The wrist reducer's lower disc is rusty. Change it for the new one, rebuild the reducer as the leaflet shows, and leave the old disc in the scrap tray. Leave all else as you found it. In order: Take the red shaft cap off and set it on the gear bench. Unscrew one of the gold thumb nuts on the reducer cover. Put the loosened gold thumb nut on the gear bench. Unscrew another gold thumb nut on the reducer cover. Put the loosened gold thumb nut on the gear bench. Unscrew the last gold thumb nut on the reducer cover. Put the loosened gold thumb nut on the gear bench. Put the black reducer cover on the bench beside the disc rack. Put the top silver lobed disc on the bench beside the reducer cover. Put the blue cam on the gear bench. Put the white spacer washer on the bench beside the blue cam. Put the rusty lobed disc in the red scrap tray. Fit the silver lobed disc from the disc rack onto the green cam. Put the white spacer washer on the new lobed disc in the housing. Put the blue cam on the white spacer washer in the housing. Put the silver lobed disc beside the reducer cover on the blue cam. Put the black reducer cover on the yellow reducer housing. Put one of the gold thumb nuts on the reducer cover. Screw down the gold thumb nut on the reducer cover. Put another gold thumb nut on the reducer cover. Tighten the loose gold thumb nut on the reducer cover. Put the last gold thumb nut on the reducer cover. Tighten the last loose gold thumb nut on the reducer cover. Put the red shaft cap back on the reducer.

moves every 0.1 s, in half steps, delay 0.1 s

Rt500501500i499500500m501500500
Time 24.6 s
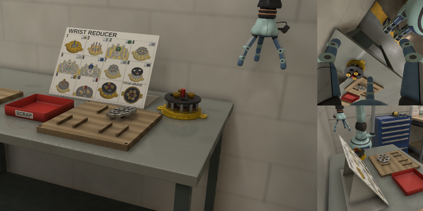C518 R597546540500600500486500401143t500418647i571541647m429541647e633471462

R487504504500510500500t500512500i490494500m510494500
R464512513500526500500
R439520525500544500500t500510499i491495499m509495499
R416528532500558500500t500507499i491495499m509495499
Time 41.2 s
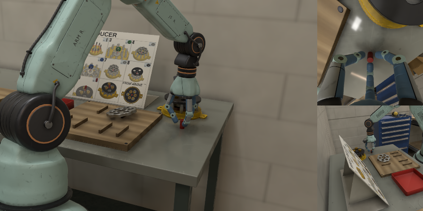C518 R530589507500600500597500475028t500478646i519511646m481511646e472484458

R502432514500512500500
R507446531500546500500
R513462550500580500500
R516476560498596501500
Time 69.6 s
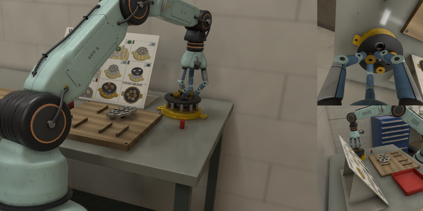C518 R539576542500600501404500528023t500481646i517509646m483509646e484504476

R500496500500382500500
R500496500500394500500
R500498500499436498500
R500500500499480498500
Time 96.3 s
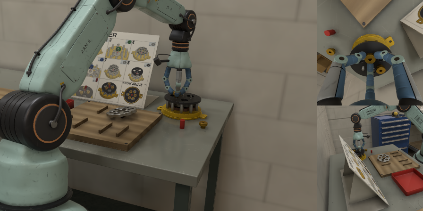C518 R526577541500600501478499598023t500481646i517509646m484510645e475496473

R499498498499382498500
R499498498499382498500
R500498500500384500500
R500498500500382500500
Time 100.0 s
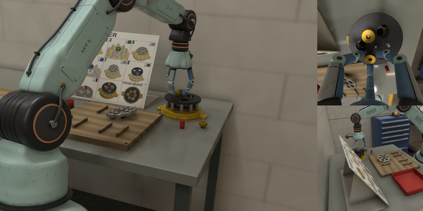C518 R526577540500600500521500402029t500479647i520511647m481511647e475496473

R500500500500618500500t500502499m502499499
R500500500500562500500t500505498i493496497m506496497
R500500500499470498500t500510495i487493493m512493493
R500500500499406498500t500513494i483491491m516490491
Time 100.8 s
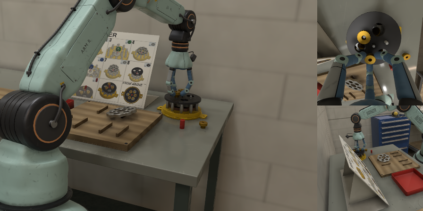C518 R526577541500600500557500418023t500481646i516510646m483509646e475496473

R500498500500384500500
R500498500500382500500
R500498500500384500500
R500498500500380500500
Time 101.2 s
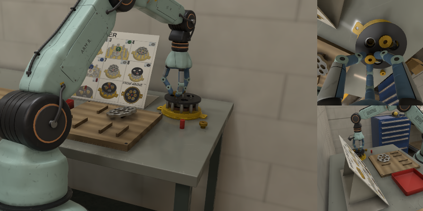C518 R526577540500600500600500491023t500481646i517510646m483509646e475496472

R500498500500384500500
R500498500500384500500
R500498500500382500500
R500498500500382500500
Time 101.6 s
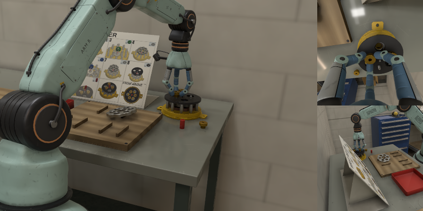C518 R526577540500600501562499579023t500481646i517510646m483509646e475496472

R500498500500384500500
R500498500500382500500
R500498500499382498500
R500498500499382498500
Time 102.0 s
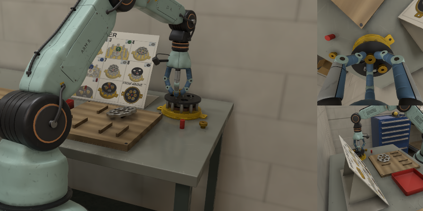C518 R526577540500600501489499599023t500481646i517510646m483509646e475496472

R500498500500384500500
R500500500500382500500
R500498500500384500500
R498496501499384498500
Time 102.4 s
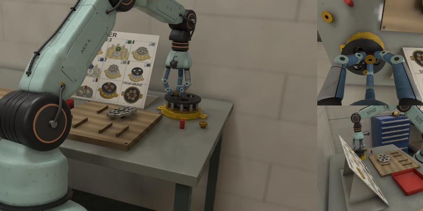C518 R526577540500600501416500555023t500481646i517509646m483509646e475496472

R500498500499382498500
R500498500500382500500
R500496500500384500500
R500496500500410500500
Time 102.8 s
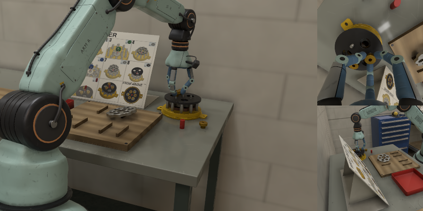C518 R526576541500600501408500460023t500481646i517509646m483509646e475496472

R499498498500454500500
hold
R500500500
hold
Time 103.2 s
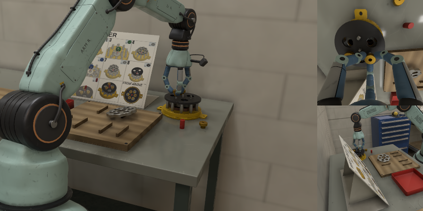C518 R526576540500600501418500442023t500481646i517509646m483509646e475496472

R500488500
R500468500
R499456498500502500500
R500456492500506500500
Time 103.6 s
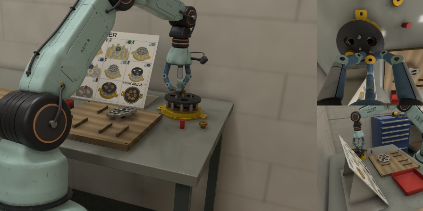C518 R526571540500600501418501443023t500481646i517509646m483509646e474495471

R498468480500528500500
R494492466498564501500
R493512456498588501500
R491524450500596500500
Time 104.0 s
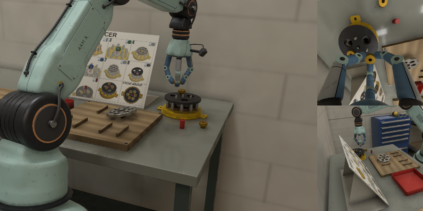C518 R525567535500600500404500472023t500481646i517509646m483509646e472490467

R490526447500596500500
R492526446500596500500
R492528448500596500500
R492530446498598501500
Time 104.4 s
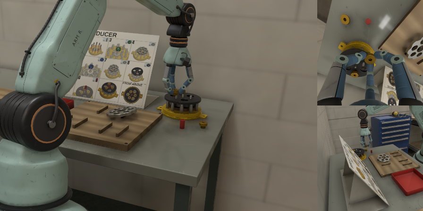C518 R523573524500600501410500544023t500481646i517509646m484509646e468484460

R492528448498594501500
R492526448500594500500
R490526447500596500500
R490526447500596500500
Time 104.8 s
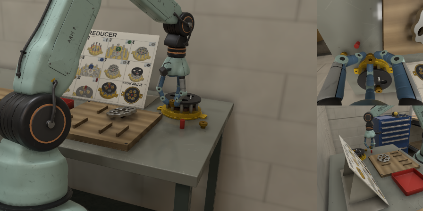C518 R521579512501600501461499592023t500481646i517509646m484509646e465481455

R493530450498596501500
R492532454498596501500
R495534462500578500500t500512494i485492492
R496536474500542500500
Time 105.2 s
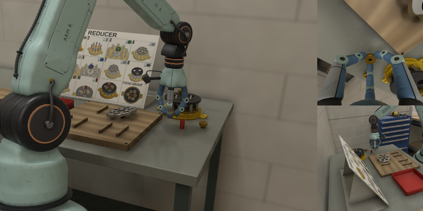C518 R519587501500600500536499593023t500481646i517509646m484509646e463479452

R498534486500514500500
R499530496
R498522501500500500500t500506498i492495497m508496497
Rt500499500i500499500m500499500
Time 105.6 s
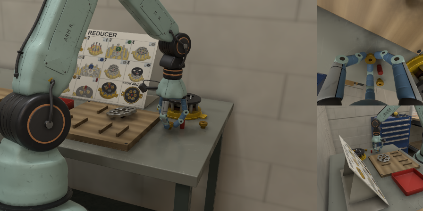C518 R519593499500600500542500591023t500481646i517510646m484509646e465480454

Rt500498500i502501500m498501500
Rt500496500i503502500m497502500
Rt500496499i503502499m496502499
Rt500497500m497502500
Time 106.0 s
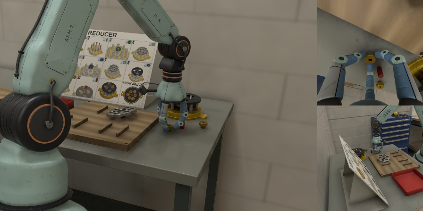C518 R519594499500600500542499591029t500478646i520511647m481511646e465480454

Rt500498500i502501500m497502500
Rt500498501
Ri501501501
Ri501501500
Rt500499500
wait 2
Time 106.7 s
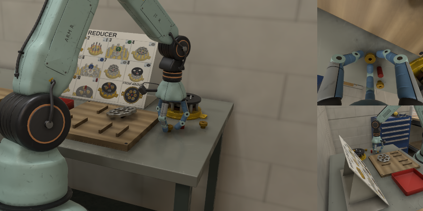C518 R519594499500600500542499591037t500474647i523513646m477513646e465480454

R502474499
R502448501
R500434506500508500500t500504499i495497499m505497499
R503434516500520500500t500501500i500500501m499500500
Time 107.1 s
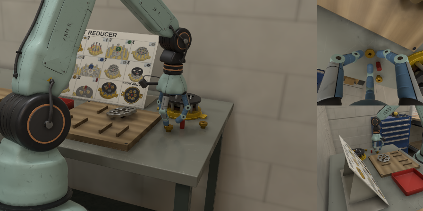C518 R519585500501600501544499590035t500474646i522513646m478513646e462478451

R508450533500554500500t500505498i494497498m506497498
R513470548501588502500t500499501i502501501m498501501
R514482559501602502500
R515484562500604500500
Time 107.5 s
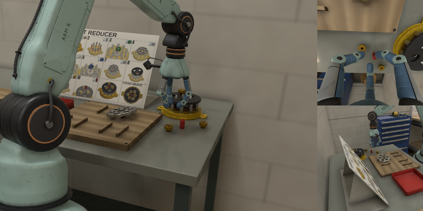C518 R522576509500600501586500552033t500475647i521512646m479512646e464480454

R514484560500606500500t500499500
R513484563500608500500
R515486562500608500500
R515486562502604499500
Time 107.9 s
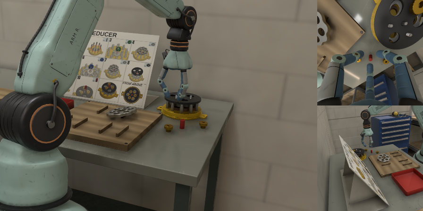C518 R525573522500600499597500475035t500475647i522513647m478512647e469485461

R515484562502606499500
R514484560502606499500
R513486563502606499500
R513486563500606500500
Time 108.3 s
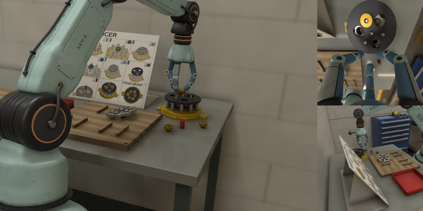C518 R528569536500600500550500414035t500475647i522513647m478512647e474493469

R515484562500608500500
R514486560502604499500
R513496555502596499500
R510508545500580500500
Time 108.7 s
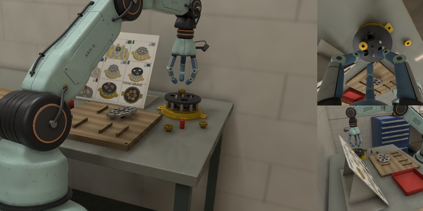C518 R531566549500600500475500403036t500474647i522513647m478513647e480505478

R506520525500546500500
R504526511502518499500
R501516502
R500506500
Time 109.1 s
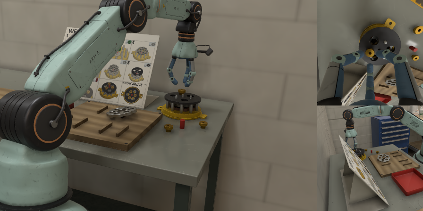C518 R532571553500600501455501411036t500474647i522513647m478513647e482509481

hold
hold
R500514500
R498528501
R498530501
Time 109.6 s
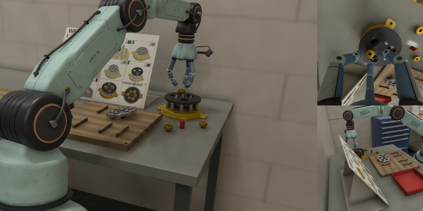C518 R532573553500600501455501411036t500474647i522513647m478513647e482509481

R500524500t500505500i495497500m505498500
R500516500
Rt500505500i495497500m505497500
R500502500t500501500i498499499m501499500
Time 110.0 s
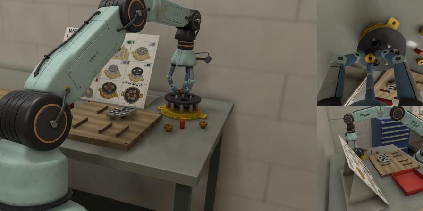C518 R532577553500600501455501411026t500479647i518511647m482510647e482509481

Rt500504498i494496496m505497497
Rt500506497i492495495m507496496
Ri491495496m507496496
R500500500500492500500t500508497i490494496m509495496
R500498500500450500500i489494495m510494495
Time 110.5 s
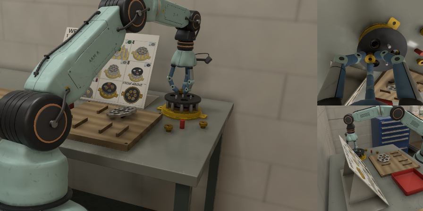C518 R532577553500600501456501410024t500480646i517510646m483510646e482509481

R500498500500406500500i489493495
R500500500499386498500i490492495m510496496
R500498500499382498500t500509496i489491494m512495494
R500498500500380500500t500510495i488490493m514494493
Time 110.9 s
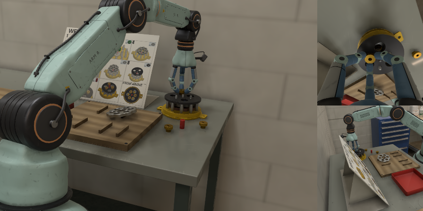C518 R532577553501600501524500403023t500480646i516511646m483509646e482509481

R500500500498382501500t500512495i486489492m515493493
R500498500500382500500t500511495
R500498500500382500500
R500498500500382500500m515493492
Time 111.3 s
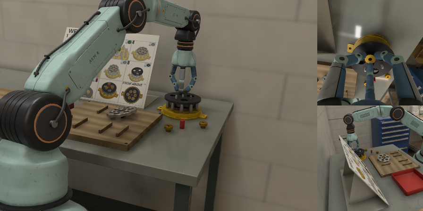C518 R532577553500600500594500467023t500481646i516510646m483509646e482509481

R500500500500380500500
R500500500500380500500
R500498500500382500500
R500498500498382501500
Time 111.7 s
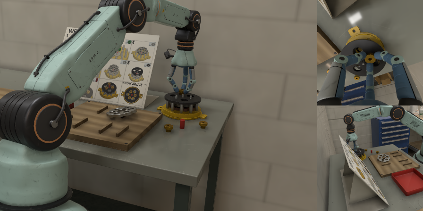C518 R532577553500600501590499544023t500481646i516510646m483509646e482509481

R500498500500382500500
R498498501500382500500i486488492m515494493
R498498501500382500500
R500500500500380500500
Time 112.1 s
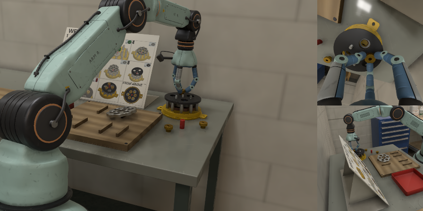C518 R532577553500600501510499599023t500481646i516510646m483509646e482510481

R500498500500384500500
R500498500499382498500
R500500500499380498500
R500500500500380500500
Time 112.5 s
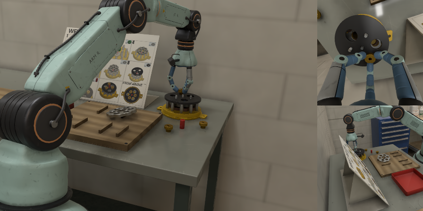C518 R532577553500600501438500578023t500481646i517510646m484509646e482509481

R500498500500382500500
R500498500500382500500
R500498500500382500500t500509496i489491494m511495495
R500498500500380500500t500503499i496497498m504498498
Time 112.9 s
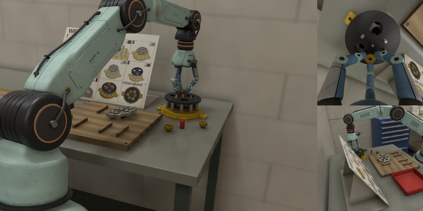C518 R532577553500600501400500501023t500481646i517510646m484510646e482510482

R500498500499390498500t500499500i501500500m499500500
R500498500499432498500t500497500i503501500m497502500
R500498500500474500500t500496500i503501500m497502500
hold
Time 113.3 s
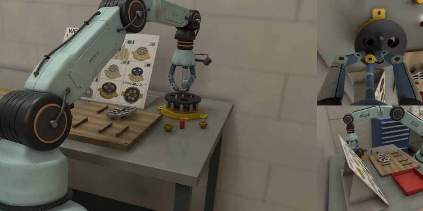C518 R532577553500600500420500440028t500478646i519511647m482511646e482510482

Rt500499500i502501500
R500500500500510500500t500499500m499501500
R500500500500550500500m498501500
R500498500500592500500
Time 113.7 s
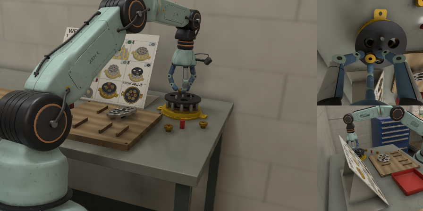C518 R532577553500600500411500454033t500476646i521512647m479512646e482510482

R499500498500612500500
R499500498500616500500t500499501i501500500
R500500500500618500500
R501500502500618500500
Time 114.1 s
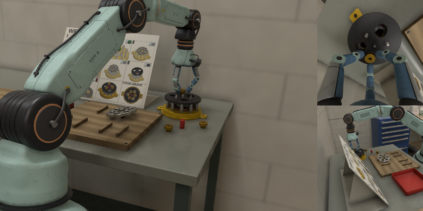C518 R532577553500600500407500537035t500475647i522512647m478513646e482510481

R500500500500616500500
R500500500500618500500
R500500500500618500500
R500500500500618500500
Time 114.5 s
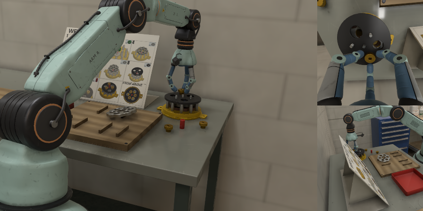C518 R532577553500600500460500592035t500474647i522512647m478513646e482510482

R500500500500618500500
R500500500502616499500
R500502500502618499500
R500500500501616502500
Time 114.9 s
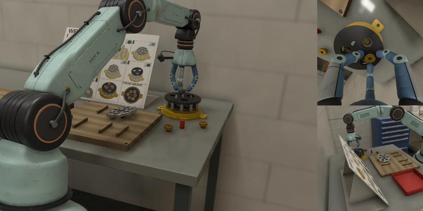C518 R532577553501600500545499589035t500474647i522512647m478513646e482509481

R500500500501618502500
R500500500500618500500
R500500500500616500500
R500500500500614500500
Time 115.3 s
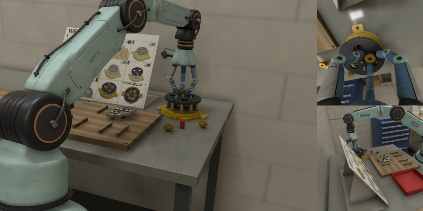C518 R532577553500600500598500522035t500474647i522512647m478513646e482510482

R500500500500618500500
R500500500500618500500
R500500500500616500500
R500500500500618500500t500506500i495498500m503498501
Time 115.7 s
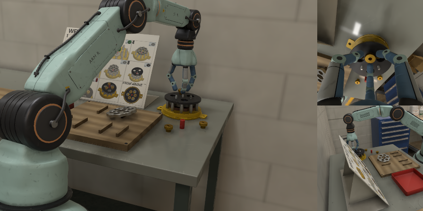C518 R532577553500600500579500439035t500474647i522512647m478513646e482510482

R500500500500618500500
R500500500500616500500t500506499i495498500m504498500
R500500500500616500500t500504500i496498500m505497500
R500500500500600500500t500506498i494496497m506497497
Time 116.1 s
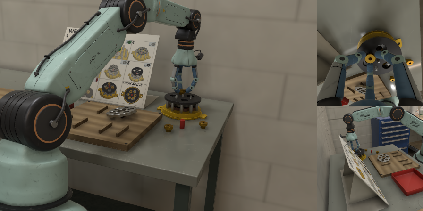C518 R532577553500600500503500400027t500480647i518511647m481511647e482510482

R500500500499520498500t500510495i488493493m511493494
R499500498499432498500t500513493i483491490m515491491
R499498498500390500500t500511495i486493493m513493494
R500498500500382500500t500509496i489494494m511495495
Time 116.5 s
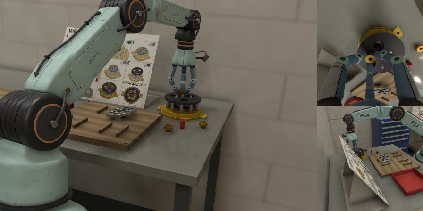C518 R532577553500600500508500400023t500481646i517510646m483509646e482510481

R500498500500384500500t500510495i487493493m513495494
R499498498500382500500t500512494i486492492m515494492
R499498498500382500500i485491492m516493492
R500498500500382500500m515493492
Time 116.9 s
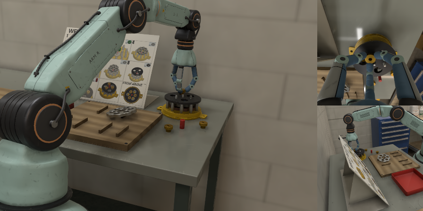C518 R532577553500600500581500442023t500482646i517510646m483509646e482509481

R500498500500382500500
R500498500500382500500
R502498499500384500500
R502498499500382500500
